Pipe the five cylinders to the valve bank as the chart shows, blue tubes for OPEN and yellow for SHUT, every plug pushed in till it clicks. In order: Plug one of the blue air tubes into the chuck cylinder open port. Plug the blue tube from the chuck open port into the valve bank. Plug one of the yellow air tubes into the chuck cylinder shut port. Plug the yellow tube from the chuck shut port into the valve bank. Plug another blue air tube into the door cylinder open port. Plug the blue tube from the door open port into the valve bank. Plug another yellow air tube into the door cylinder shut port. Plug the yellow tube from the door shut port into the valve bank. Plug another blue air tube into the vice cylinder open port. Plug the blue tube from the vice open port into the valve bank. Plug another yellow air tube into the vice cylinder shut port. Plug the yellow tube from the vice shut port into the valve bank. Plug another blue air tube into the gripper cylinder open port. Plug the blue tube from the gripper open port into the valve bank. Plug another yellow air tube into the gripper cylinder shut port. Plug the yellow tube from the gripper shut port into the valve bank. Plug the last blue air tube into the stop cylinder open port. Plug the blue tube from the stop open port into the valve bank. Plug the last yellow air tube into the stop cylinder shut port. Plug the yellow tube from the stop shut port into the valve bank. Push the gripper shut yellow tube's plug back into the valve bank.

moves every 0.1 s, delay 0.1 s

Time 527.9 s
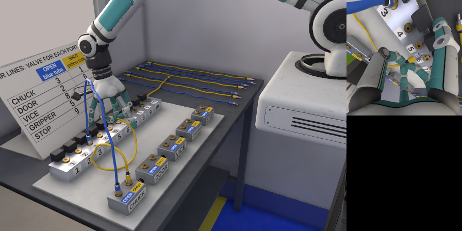C528 R452619470521597489546500589003t500491633i590471645m505508633r493508634l412471646e512493447

Rt500509493m495493494r506493493
R501500500500501500500t500510492m495492493r507492493
R501508499498505499500t500509493m495493494r506493493
R501515499496509497500t500508494r506494494
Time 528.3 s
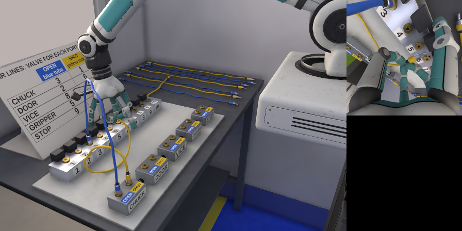C528 R451620469521597489548500588003t500491633i590471645m505508633r493508633l411471645e512494447

R501515500497507498500t500507495m496495496r505495495
R500510500t500505496m498496497r504496496
R499503499500500500500t500504497i502500499m498497497r503497497l497499499
R496500498i504499497l495498498
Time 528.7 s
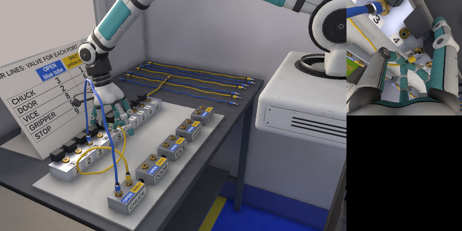C528 R451626469522596484555501584003t500491633i590471645m505508633r493508634l411471645e510500449

R495499500i506498497m498497498l494498497
R496499502i506498497l494498497
R497496503501500501500
R498494503502499503500i501500499m498496497l498499499
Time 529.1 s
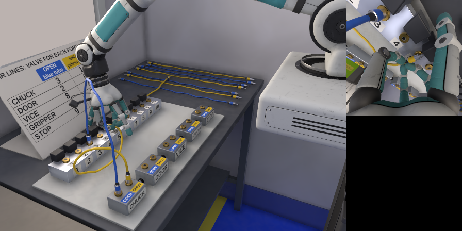C528 R449626468523596484555501584004t500491634i596469642m505509633r493508634l404469642e509502449

R498492504502499504500t500505496i499500500m498495497r504496496l502501501
R497490504503499504500i497501501m498495496l504501502
R495488505504498505500t500506495i495502503m498494496r504495496l505502503
R494488505504497506500i495502503r505495495l504501502
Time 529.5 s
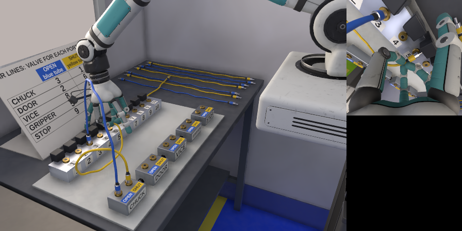C528 R448623469518598488553501585003t500491633i595469642m505509633r493508633l406469643e510498448

R494488506504497506500t500507495i496501502m497494496l504501502
R494489506504497507500
R492491506504498507500i498500501
R491494507504498506500
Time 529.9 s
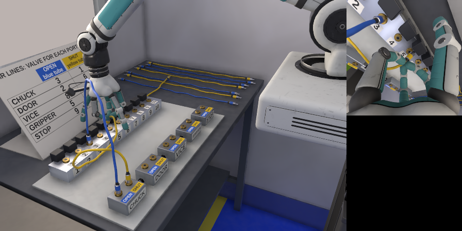C528 R444619472509599494550500587003t500492633i590471645m505508633r493507633l410471645e512492447

R489495507504497507500
R490497507503497507500
R495498504502499504500
hold
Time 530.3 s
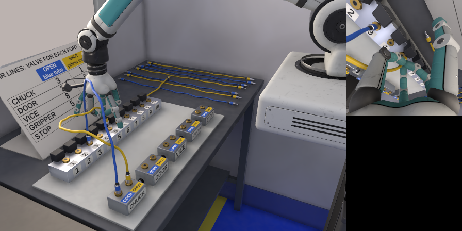C528 R439617475500600500547500589001t500493633i589471645m504505632r491508634l410471645e513490446

hold
hold
hold
hold
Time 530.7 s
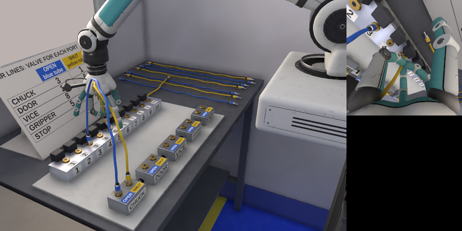C528 R439617475500600500547500588001t500493633i589471645m504505632r491508634l410471645e513490446

R502499501
hold
hold
R501499501
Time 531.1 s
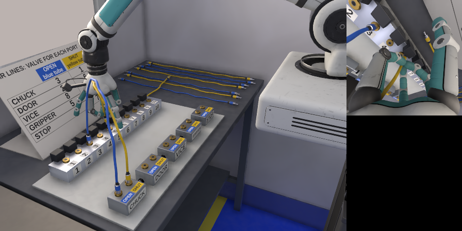C528 R439617475500600500547500588001t500493633i589471645m504505632r491508634l410471645e513490446

hold
Rt500506495i501500499m497497497r508494494
Rt500510491i503499498m494493493r510491490l497499499
R502498500t500515486m492490489r513487486l498499499
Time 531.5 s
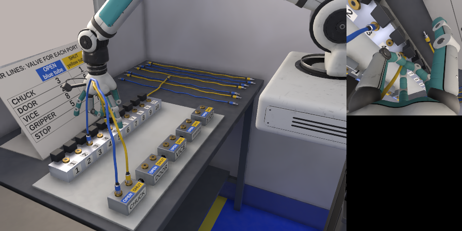C528 R439617475500600500547500588001t500493632i589471645m504505632r491508634l410471645e513490446

R505491499i501500500m492490489
R508482497500501500500i499501501r513486486l502501501
R509472496500506500500i498501501
R510465496500511500500
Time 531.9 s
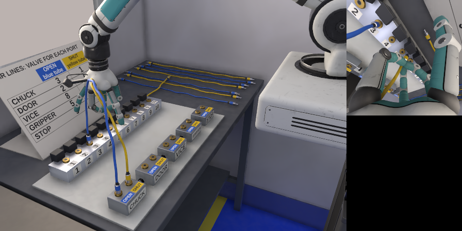C528 R441612474500600500548500587000t500494632i591471644m503504631r492508634l409470644e515486445

R509455498500517500500t500515486
R509447499500522500500l501500500
R508443499500526500500
R507442498499527499500
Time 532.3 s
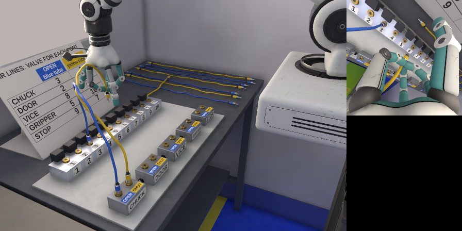C528 R445592473499600501571500570000t500494632i589471645m503504631r492508634l411471645e523474442

R502446493499525499500
R496452486500522500500
R487462475500518500500
R479471466499514500500
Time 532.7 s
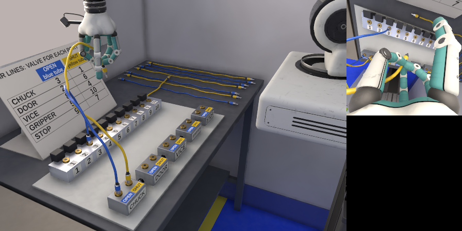C528 R444569468499600500592501540000t500494632i590471645m503504631r492508634l411471645e531464438

R473482459498511500500
R471489456496508500500m493490489
R473500456492506501500
R476510458488504502500
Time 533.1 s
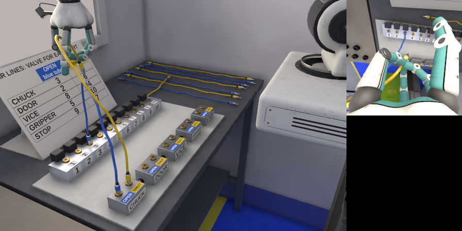C528 R431562449499600496597502525000t500494632i590471645m503504631r492508634l411471645e527466431

R482523465488502503500
R488535474490501503500
R493545485493500502500
R498553494496500501500i499500500
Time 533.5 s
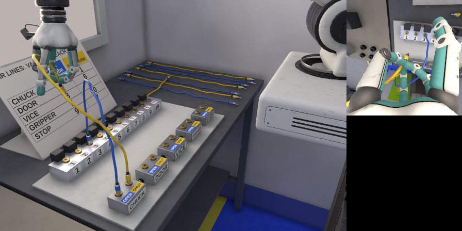C528 R424575435496598481598508521000t500494632i590471645m503504631r492508634l411471645e520473430

R500556499
R501555500
R502548501
R502540501
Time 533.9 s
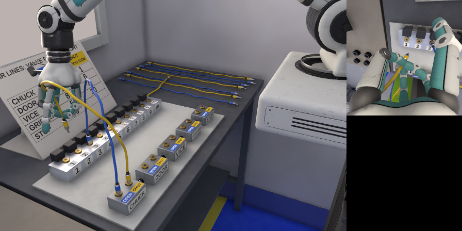C528 R423600434497598478598508521000t500494632i588471645m503504631r492508634l411471645e512484431

R502531501
R502523500500500501500
R502513500
R502505500
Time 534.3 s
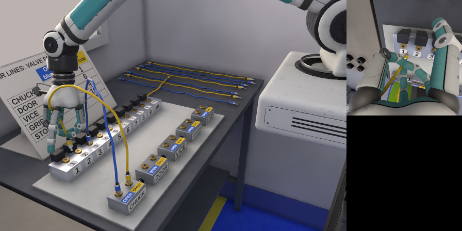C528 R423613434496598478597509521000t500494632i588471645m503504631r492508634l411471645e508492432

hold
hold
R501498501
hold
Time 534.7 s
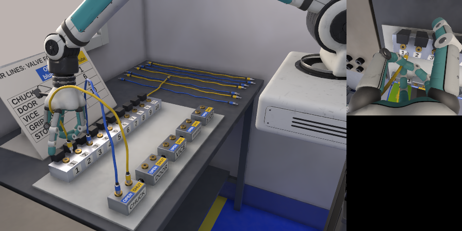C528 R423614434496598478597509521000t500494632i588471645m503504631r492508634l411471645e508493432

hold
hold
R498502497498500503500
R495504495497501506500
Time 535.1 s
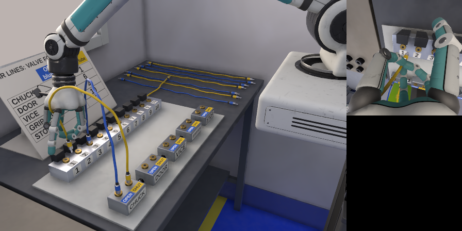C528 R423614434495597478597510521000t500494632i588471645m503504631r492508634l411471645e508493432

R495505495497501506500
R495504496497501505500
R498505498
R501504499
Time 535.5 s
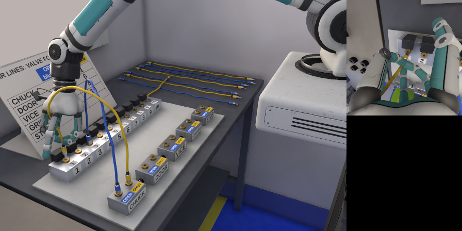C528 R420616431488596474597518519000t500494632i588471645m503504631r492508634l411471645e507494432

R502503500500500501500
R502504500
R502505500
R502505500
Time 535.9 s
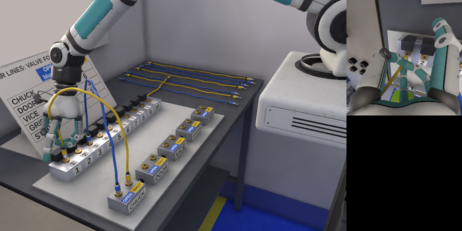C528 R420618431487596474596519519000t500494632i588471645m503504631r492508634l411471645e507495433

R502504501
hold
R502502500
hold
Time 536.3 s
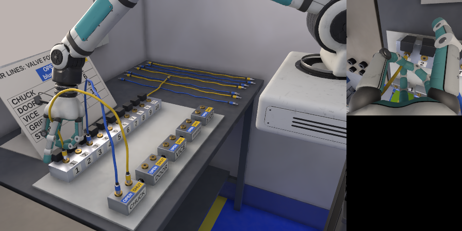C528 R420619431487596474596519519000t500494632i588471645m503504631r492508634l411471645e507496433

hold
hold
R502504500
R502507500
R503508500
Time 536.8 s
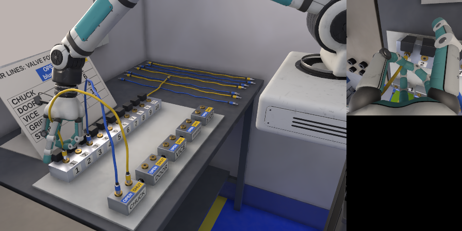C528 R420620431487596474596519519000t500494632i588471645m503504631r492508634l411471645e507496433

R503509500
R503511500
R503512500
hold
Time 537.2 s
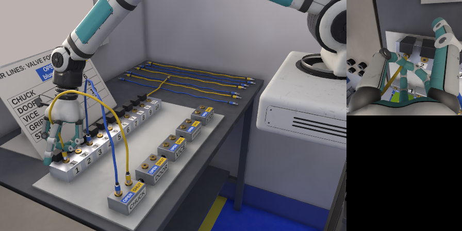C528 R420621431486596474596519519000t500494632i588471645m503504631r492508633l411471645e506497433

hold
hold
R503508500
hold
R503504500
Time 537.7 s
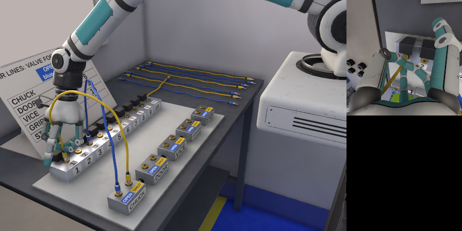C528 R420622431486595474596519519000t500494632i588471645m503504630r492508633l411471645e506498433

R503500500
R503498500
R502496500
R502496500
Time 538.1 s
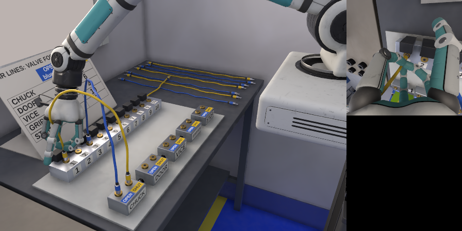C528 R420621431487596474596519519000t500494632i588471645m503504631r492508633l411471645e506497433

hold
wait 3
Rt500515486i501500500
Rt500509490i507498497m496495493r509491489l494498497
R501497500t500497497i516495491m503504499r503500496l487496492
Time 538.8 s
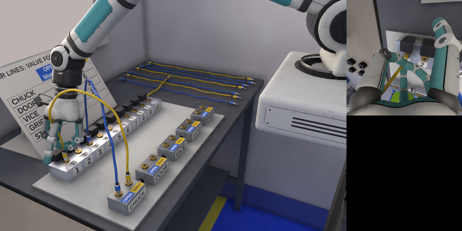C528 R420620431487596474596518519000t500494632i589471645m503504631r492508634l411471645e506496433

Rt500489501i518494489m507510502r498506499l482494489
Rt500488501i517495488m508511502r497508499l486496490
Rt500490501i510497491l490497492
R502500501t500497500m502504501l493498494
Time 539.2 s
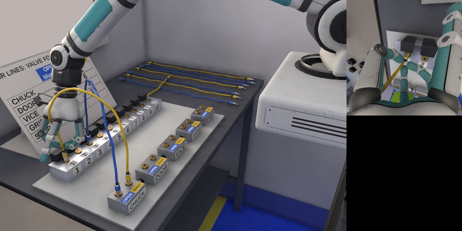C528 R420620431487596474596519519017t500483632i610465632m510513632r490514632l393465634e507496433

Rr500501501l496499497
Ri502499498l497499498
R501497500i502499498
R502495500
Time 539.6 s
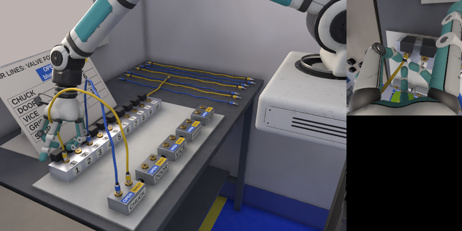C528 R420620431487596474596518519021t500481632i609465633m511515632r489516633l387463629e506496433

R502490502502500499500i504499496
R502483505506499497500
R501474508512498494500
R502465512518498491500
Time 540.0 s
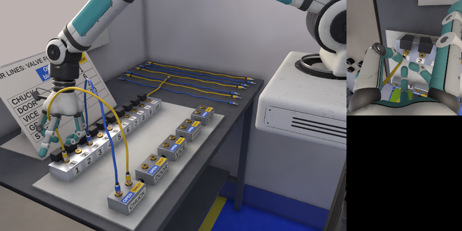C528 R420615433490598480597514521021t500481632i609465633m511515632r489515633l387463629e507493432

R502458517523498487500
R501452520526497485500
R501447519524498487500
R502444517520498491500
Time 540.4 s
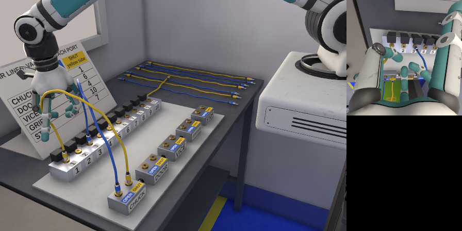C528 R421596441509599514596488525021t500481632i609465633m511515632r489515633l387463629e508491425

R504442513513497498500
R505443511506497504500
R511450515501497506500l500500499
R519462521497498505500
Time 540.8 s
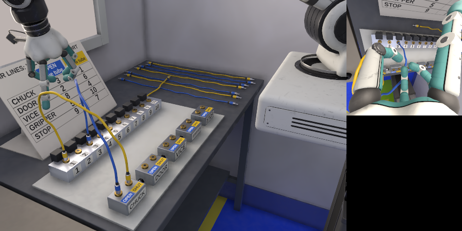C528 R422572447508595530595484526021t500481632i609465633m511515632r489515633l387464629e513482422

R528476530494499504500
R536488537492499503500
R541495540492500501500l498499498
R542497541492500501500
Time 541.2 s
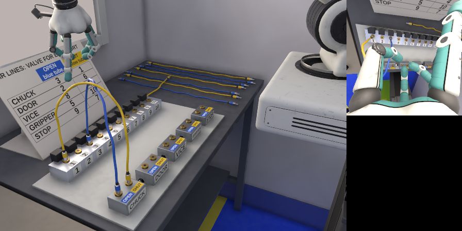C528 R435563461501598521595492529021t500481632i609465633m511515632r489515633l391465633e526467428

R542497541491500501500
R540497539492501501500l496499496
R525498524495501501500
R509499508
